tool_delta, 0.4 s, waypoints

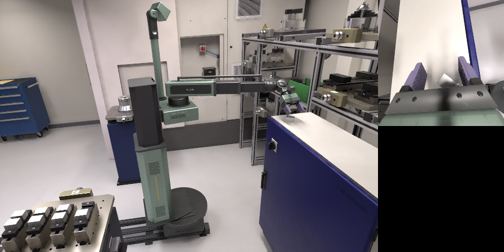R 588 485 1243, 19 63 -75, -98 6 -19, 70. Base. Camera 836, -2 40 92, 100 6 0

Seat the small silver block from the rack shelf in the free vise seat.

R480499494454494535500 B500500500
